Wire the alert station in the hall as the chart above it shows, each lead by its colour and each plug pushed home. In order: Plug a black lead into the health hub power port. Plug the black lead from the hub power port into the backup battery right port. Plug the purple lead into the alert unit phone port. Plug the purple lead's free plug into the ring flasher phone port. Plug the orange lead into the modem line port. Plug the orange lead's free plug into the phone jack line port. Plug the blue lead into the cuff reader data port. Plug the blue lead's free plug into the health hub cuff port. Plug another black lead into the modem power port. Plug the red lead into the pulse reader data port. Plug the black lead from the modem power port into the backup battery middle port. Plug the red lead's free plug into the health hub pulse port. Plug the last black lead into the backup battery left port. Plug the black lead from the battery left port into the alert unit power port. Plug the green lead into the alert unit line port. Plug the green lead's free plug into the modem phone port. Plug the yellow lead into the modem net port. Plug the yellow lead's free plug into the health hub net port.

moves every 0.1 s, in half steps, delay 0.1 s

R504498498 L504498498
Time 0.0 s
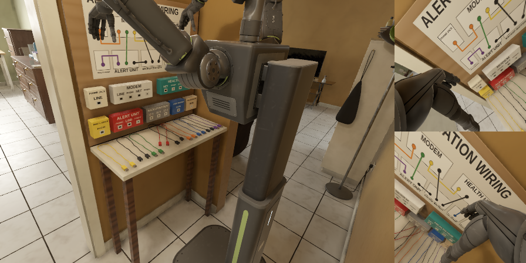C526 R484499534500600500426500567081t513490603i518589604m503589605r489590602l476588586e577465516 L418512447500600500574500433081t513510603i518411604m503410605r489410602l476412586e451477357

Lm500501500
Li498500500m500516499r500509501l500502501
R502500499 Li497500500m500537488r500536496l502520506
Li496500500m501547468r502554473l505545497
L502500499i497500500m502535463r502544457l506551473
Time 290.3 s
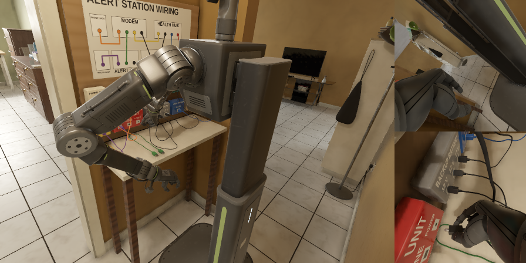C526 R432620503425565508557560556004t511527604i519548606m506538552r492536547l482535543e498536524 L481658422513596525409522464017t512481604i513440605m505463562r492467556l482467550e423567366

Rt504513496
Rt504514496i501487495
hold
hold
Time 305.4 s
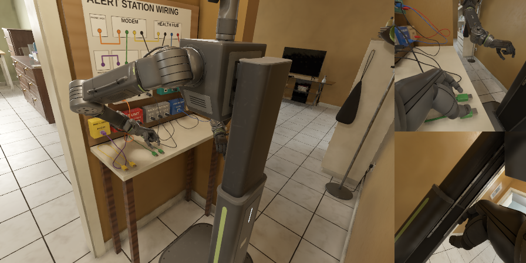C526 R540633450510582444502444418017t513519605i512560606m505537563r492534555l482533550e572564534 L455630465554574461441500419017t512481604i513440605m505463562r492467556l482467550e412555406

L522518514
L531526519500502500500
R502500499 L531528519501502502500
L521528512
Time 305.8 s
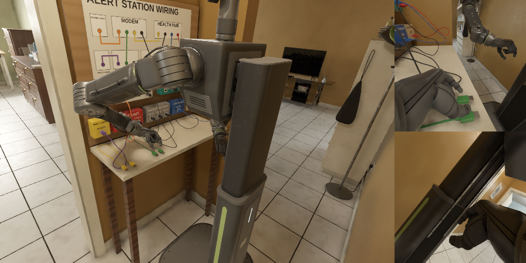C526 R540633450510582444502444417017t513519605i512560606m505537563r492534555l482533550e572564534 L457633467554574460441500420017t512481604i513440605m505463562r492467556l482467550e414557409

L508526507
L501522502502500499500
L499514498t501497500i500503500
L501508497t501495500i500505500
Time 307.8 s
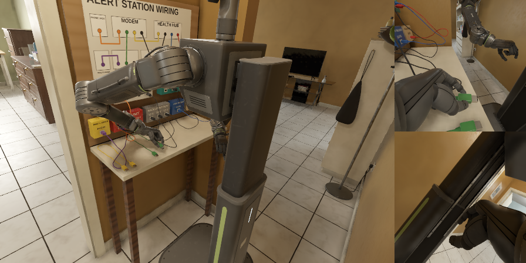C526 R540633451510582444502444418017t513519605i512560606m505537563r492534555l482533550e572564534 L460631469553574460440500420003t511472604i517450606m506463555r492466550l482467545e414556410

L504498498
L512494501499500507500t506482494i499518492m500499498r500499499l500499499
L521488503501500515500t506483494i499517493r500499499l500499499
L535482508503500525500t506483494i499516493
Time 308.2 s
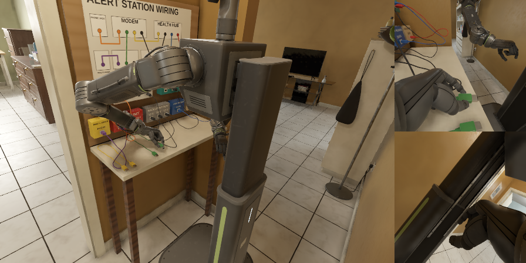C526 R540633451510582444502444417017t513519605i512560606m505537563r492534555l482533550e572564534 L461631469553575460440499420004t512473605i517450606m505463553r492466549l482466544e414556410

L544476510504502531500t504484494i501515494r500499499
L549474510505502533500t502484495
L546476509504502531500t499484495i502514495
L537480507503500525500
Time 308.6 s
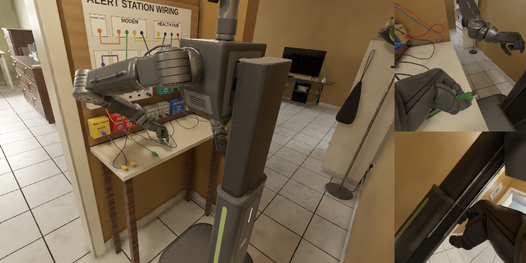C526 R540633450510582444502444418017t513519605i512560606m505537563r492534555l482533550e572564534 L467628471538584460440489420005t518473605i514450605m505462552r492465547l482465543e412547416

L526484503502500519500t498485495r499499499
L516490501
Lt498486495
hold
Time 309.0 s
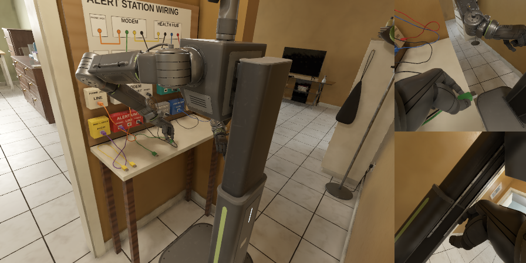C526 R540633451510582444502443418017t513519605i512560606m505537563r492534555l482533550e572564534 L472625473527588462442483420004t517473605i513450606m505462552r491464547l482465543e413537424

hold
hold
hold
L500498496
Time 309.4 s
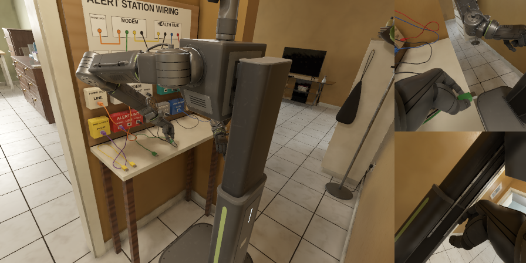C526 R540633451510582444502444417017t513519605i512560606m505537563r492534555l482533550e572564534 L472625473527588462442483420005t515473605i513450606m505462552r491464547l482465543e413536425

L497498495 B500499500
L497500493 B500497500
L497500493t498486495 B500497500
L497500493 B500497500
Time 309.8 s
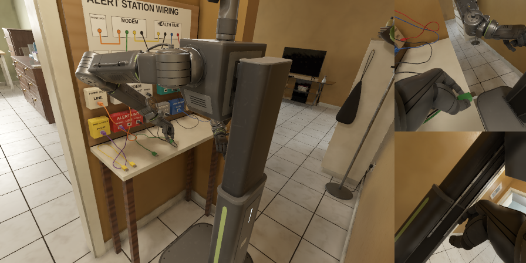C526 R540633451510582444502444417017t513519605i512560606m505537563r492534555l482533550e572564535 L472625472527588462442483420005t515473605i513450606m505462552r491464547l482465543e413536424

L494498492 B500496500
L493498490 B500495500
L493498490 B500495500
L492500488 B500494500
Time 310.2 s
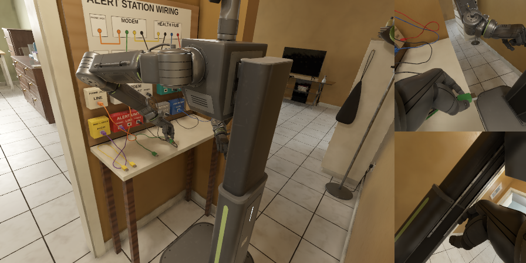C526 R542633452510582444502444417017t513519605i512560606m505537563r492534555l482533550e574564536 L472625473527588462442483420005t513473604i513450606m505462552r491464547l482465543e414536424

L491500486 B500493500
L489500485 B500493500
L489498485 B500493500
L486498484 B500492500
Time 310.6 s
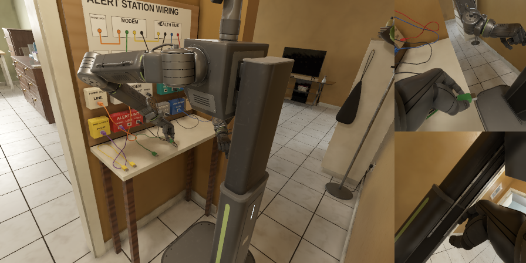C526 R544633454510582444502444418017t513519605i512560606m505537563r492534555l482533550e575564538 L472625473527588462442483420005t513473604i513450606m505462552r491464547l482465543e414536424

L487498482 B500491500
L487500482 B500490500
L487500482 B500490500
L484500481 B500490500
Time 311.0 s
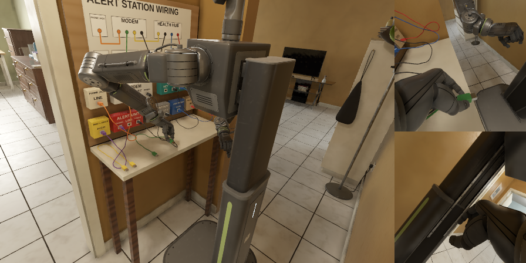C526 R546633457510582444502444417017t513519605i512560606m505537563r492534555l482533550e578564541 L472625473527588462442483420005t513473604i513450606m505462552r491464547l482465543e416536423

L482498480 B500489500
L481498478 B500488500
L481498478 B500488500
L483500477 B500488500
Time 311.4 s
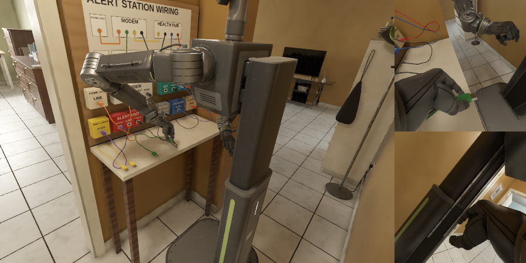C526 R549633461510582444502444417017t513519605i512560606m505537563r492534555l482533550e581564544 L472625473527588462442483420005t513473604i513450606m505462552r491464547l482465543e418536422

L480500476 B499487500
L479498474 B499487500
L479498474e494492478 B500487500
L479498474e494490478 B500486500
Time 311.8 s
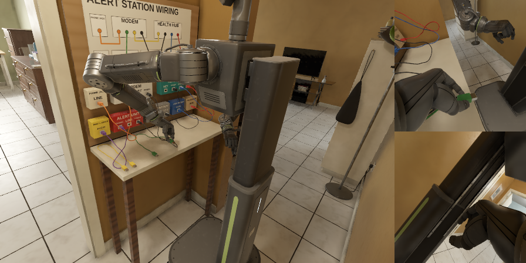C526 R553633465510582444502444417017t513519605i512560606m505537563r492534555l482533550e585564548 L473625473527588462442483420005t513473604i513450606m505462552r491464547l482465543e420537421

L477500473e495494476 B500485500
L478500473e495502467 B500485500
L477500471 B500485500
L476500472 B500485500
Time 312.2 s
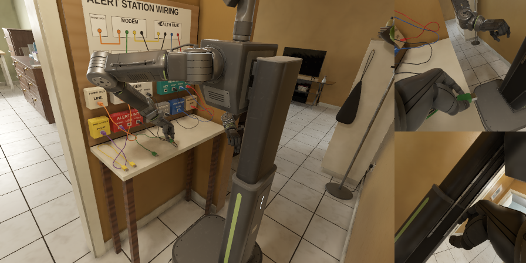C526 R557633470510582444502444418017t513519605i512560606m505537563r492534555l482533550e589564553 L473625473527588462442483420005t513473604i513450606m505462552r491464547l482465543e423535420

L476498472 B500484499
L475498470 B500484499
L476498472 B500484500
L475500470 B500483500
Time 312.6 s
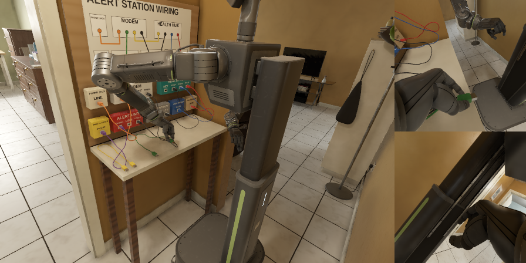C526 R562633474510582444502444417017t513519605i512560606m505537563r492534555l482533550e594564558 L473625473527589462442483420005t513473604i513450606m505462552r491464547l482465543e428536419

L473500471 B500483500
L473498471 B500483500
L472498469e500490471 B500483500
L474500468e501492473 B500483500
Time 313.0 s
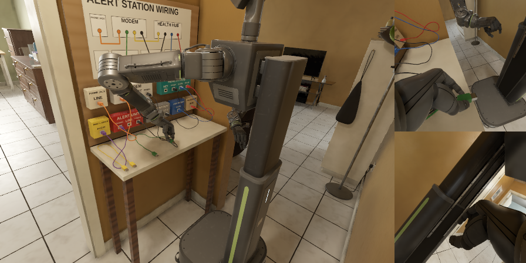C526 R567633480510582444502444417017t513519605i512560606m505537563r492534555l482533550e599564564 L473625473527588462442483420005t513473604i513450606m505462552r491464547l482465543e433536418

L474500468 B500483500
L474500468 B500483500
L472498469 B500482500
L472498469 B499482500
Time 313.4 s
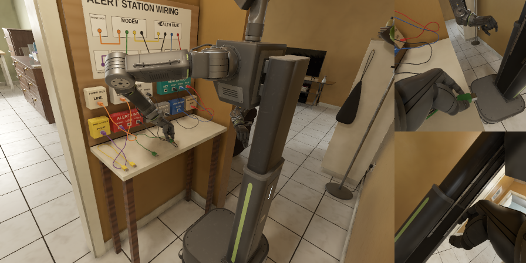C526 R572633486510582444502444417017t513519605i512560606m505537563r492534555l482533550e604564569 L472625473527589462442483420005t513473604i513450606m505462552r491464547l482465543e438534418

L474498468 B499482500
L474498468 B500483500
L472500469 B500483500
L470500470 B500483500
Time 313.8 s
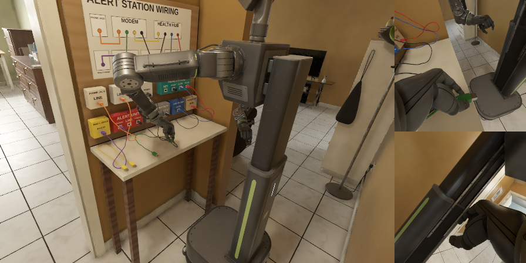C526 R578633491510582444502444417017t513519605i512560606m505537563r492534555l482533550e609564575 L473625473527589462442483420005t513473604i513450606m505462552r491464547l482465543e444534417

L472500469 B500482500
L474498468e504494480 B500482500
L475498470 B500483500
L475498470 B500483500
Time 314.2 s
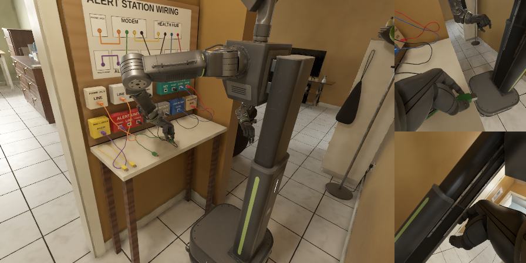C526 R582633497510582444502444417017t513519605i512560606m505537563r492534555l482533550e615564581 L473625473527589462442483420005t513473604i513450606m505462552r491464547l482465543e451534418

L475500470 B500483500
L475500470 B500484500
L475500470 B500484500
L475498470 B500484500
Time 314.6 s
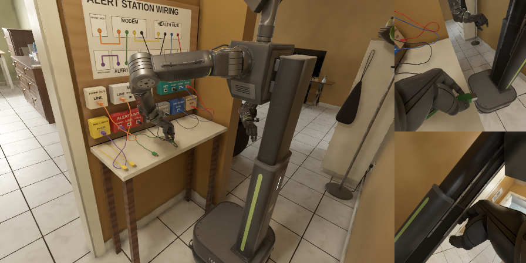C526 R587633502510582444502444417017t513519605i512560606m505537563r492534555l482533550e619564586 L473625473527588462442483420005t513473604i513450606m505462552r491464547l482465543e457534419

L476498472 B500484500
L477498473 B500484500
L477500473 B500484500
L477500473t500486496i503516494 B500485500
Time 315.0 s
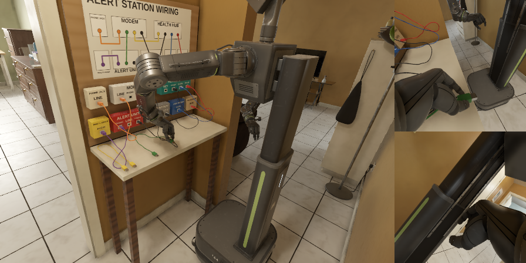C526 R592633508510582444502444417017t513519605i512560606m505537563r492534555l482533550e624564591 L473625473527588462442483420005t513473604i513450606m505462552r491464547l482465543e463533421

L478500473 B499486500
L478498473e503494492 B499486500
L478498473 B500486499
L480498476 B500486499
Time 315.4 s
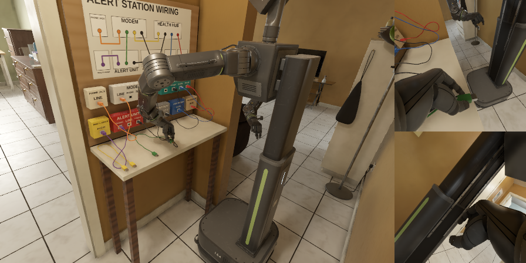C526 R597633512510582444502444417017t513519605i512560606m505537563r492534555l482533550e629564596 L473625473527588462442483420005t512474605i514450606m505462552r491464547l482465543e468533423

L479500479 B500487500
L481500478 B500488501
L483498477 B500488500
L483498477 B500488500
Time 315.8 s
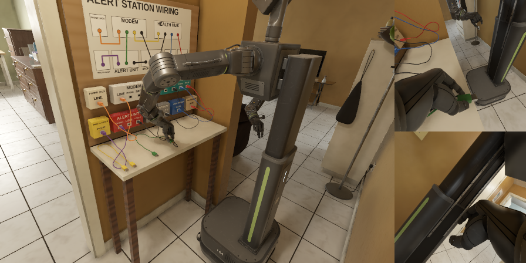C526 R600633517510582444502444418017t513519605i512560606m505537563r492534555l482533550e632564600 L472625473527588462442483420005t511474605i514451606m505462552r491464547l482465543e473533426

L484498479 B500489500
L484500481t503485495i502514494 B500489500
L485500483 B500490500
L485498483 B500490500
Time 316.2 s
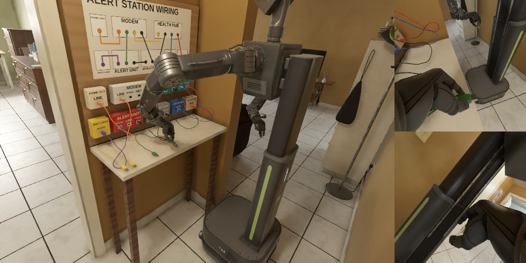C526 R604633520510582444502444417017t513519605i512560606m505537563r492534555l482533550e636564604 L472625473527588462442483420005t512474605i514451605m505462552r491464547l482465543e477533429

L486498484 B500491500
L488498484 B500491500
L489498485 B500492500
L490498487 B500493500
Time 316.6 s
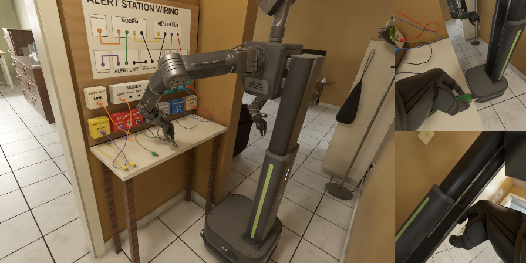C526 R607633523510582444502444417017t513519605i512560606m505537563r492534555l482533550e639564607 L472625473527588462442483420005t512474605i514450605m505462552r491464547l482465543e480533431

L490500489 B500493500
L492500488 B500494500
L493498490 B500495500
L493498490 B500495500
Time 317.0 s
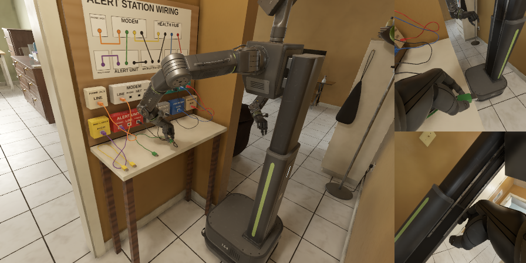C526 R609633525510582444502444417017t513519605i512560606m505537563r492534555l482533550e641564609 L472625473527588462442483420005t512474605i514450605m505462552r491464547l482465543e482534433

L495500489 B500495500
L497498493 B500496500
L497498495 B500497500
L497498495 B500498500
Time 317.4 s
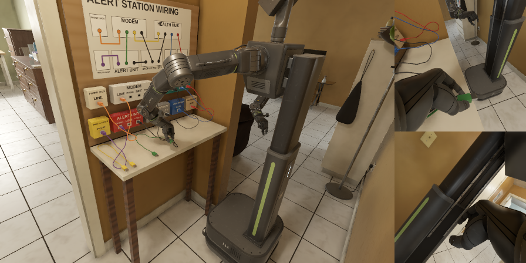C526 R610633527510582444502444417017t513519605i512560606m505537563r492534555l482533550e642564611 L472625473527588462442483420005t512474605i514450605m505462552r491464547l482465543e483534434

B500498500
L498500496
hold
hold
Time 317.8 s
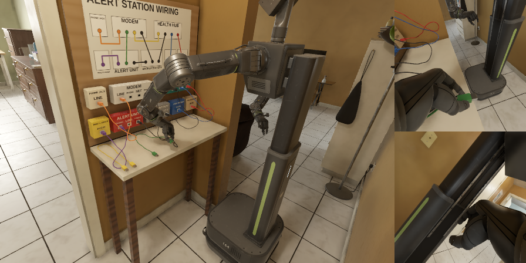C526 R610633528510582444502444417017t513519605i512560606m505537563r492534555l482533550e643564611 L472625473527588462442483420005t512474605i514450605m505462552r491464547l482465543e484534435

hold
hold
L498482496503482501500t503483494i502515494
L495466494506462504500t503482494i502516494
L491448491511442504500
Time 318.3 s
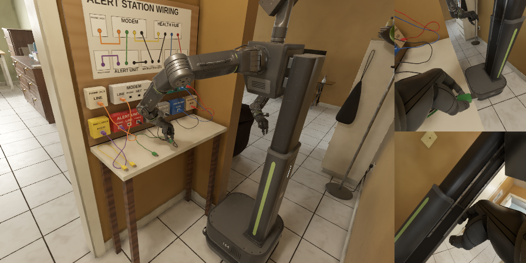C526 R610633528510582444502444417017t513519605i512560606m505537563r492534555l482533550e643564611 L472625472527589463444483419005t513474605i513450605m505462552r491464547l482465543e484533434

L490436489513430500500
L490432489513422499500
L491434486512418497500
L492442484508418494500i503518493
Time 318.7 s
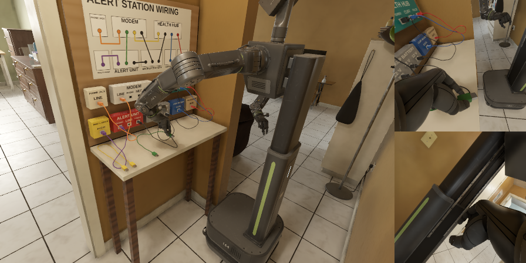C526 R610633527510582444502444417017t513519605i512560606m505537563r492534555l482533550e643564611 L470614471538591482482489402005t513473605i513450605m505462552r491464547l482465543e494530420

L494452478505416491500
L493458477499416489500e578492439
L492460477497416488500
L490460478496420486500
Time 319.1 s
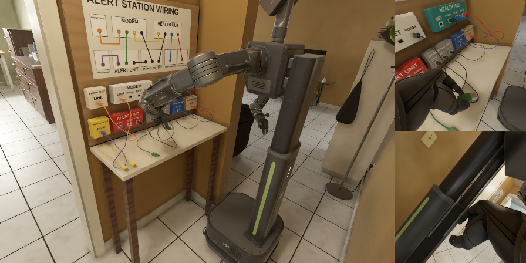C526 R610633527510582444502444417017t513519605i512560606m505537563r492534555l482533550e642564611 L468605469544589507534491406005t513473605i513450605m505462552r491464547l482465543e508527407

L488460479494422483500
L487464482492426482500
L486466484489430481500
L484470490487438482500
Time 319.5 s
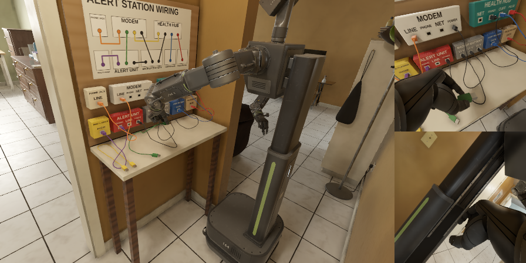C526 R610633527510582444502444417017t513519605i512560606m505537563r492534555l482533550e642564611 L466598465545586526573482434005t513473605i513450605m505462552r491464547l482465543e518524401

L482474495485442483500
L480480500483448483500
L480484505484450485500e488484508
L478490510483452488500
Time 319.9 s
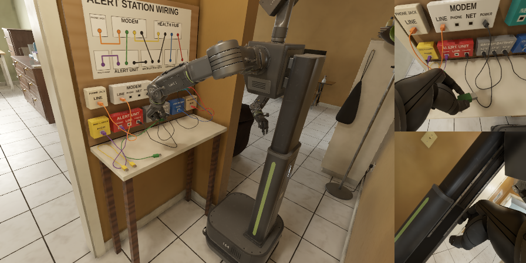C526 R610633527510582444502444417017t513519605i512560606m505537563r492534555l482533550e642564611 L463593464543583535589468467005t513473605i513450605m505462552r491464547l482465543e519518401

L477496513482452491500
L475502518481454493500
L474508521481454498500
L474516525481454502500
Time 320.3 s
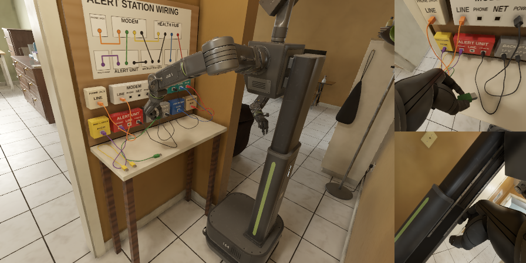C526 R610633527510582444502444417017t513519605i512560606m505537563r492534555l482533550e642564611 L458592466538585538592460498005t513473605i513450605m505462552r491464547l482465543e515516403

L475520527482454508500
L475524527483454515500
L477528526486452522500
L479532525491452528500t501483494
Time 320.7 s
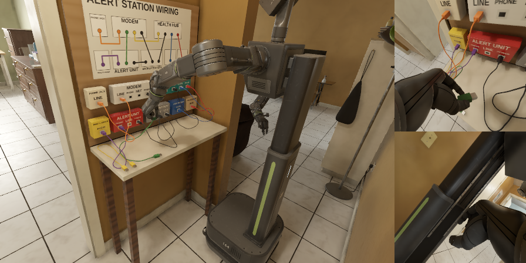C526 R610633527510582444502444417017t513519605i512560606m505537563r492534555l482533550e642564611 L452596471524590537589464529005t514473605i513450605m505462552r491464547l482465543e507519407

L478538524496452533500
L475544523501452535500
L468550526507454539500
L452554544514458540500
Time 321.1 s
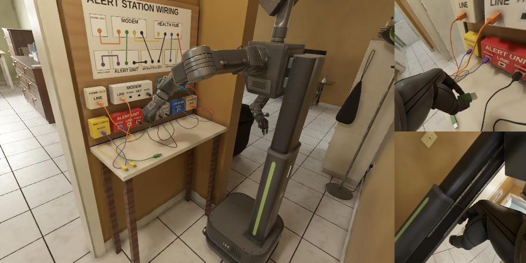C526 R610633528510582444502444417017t513519605i512560606m505537563r492534555l482533550e642564611 L446603475496593536581482556005t513473605i513450606m505462552r491464547l482465543e500525413

L435556564520464537500
L427552574520472528500
L428546569515482522500
L442540556509490514500e467546571
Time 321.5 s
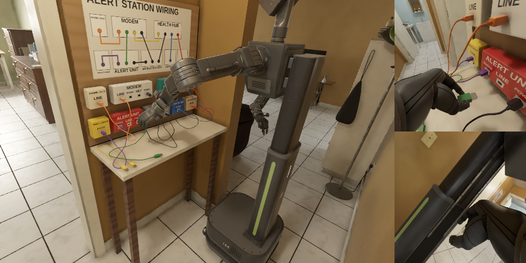C526 R610633528510582444502444417017t513519605i512560606m505537563r492534555l482533550e642564611 L434613485467585541569492572005t513473605i513450606m505462552r491464547l482465543e490536425

L457534540504494509500
L475520523
L491510509
hold
